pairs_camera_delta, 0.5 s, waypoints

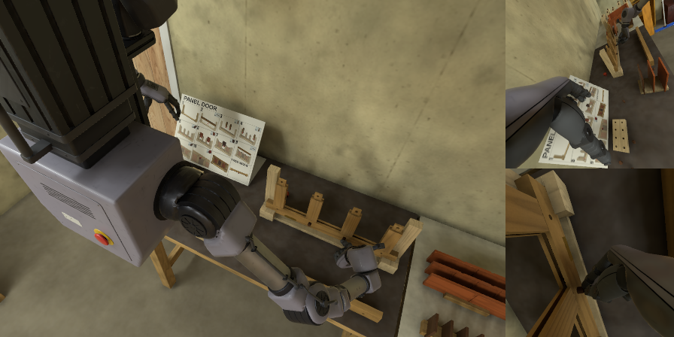R 341 279 1207, -11 -43 90, 12 89 44, 0, tips 10 42 124, 21 49 125, 5 44 68, -11 41 61, -27 39 55. L -338 -193 1194, -3 67 74, -100 1 -6, 96, tips 15 12 123, 26 -105 124, 5 -106 125, -16 -106 122, -40 -102 103. Base. Camera 1141, 2 -67 -74

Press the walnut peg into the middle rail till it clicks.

R: position x=-9 y=+1 z=-5 rotation rx=+0.3 ry=+0.3 rz=+0.9 thumb thumb_x=+5 thumb_y=+2 thumb_z=+0 index index_x=+0 index_y=-1 index_z=-1 middle middle_x=+0 middle_y=+0 middle_z=+3 ring ring_x=+0 ring_y=+0 ring_z=+3 little little_x=+0 little_y=+0 little_z=+2 | L: position x=+1 y=-2 z=+1 rotation rx=+0.1 ry=+0.0 rz=+0.0 | base forward=+0 left=+0 turn_left=+0.1
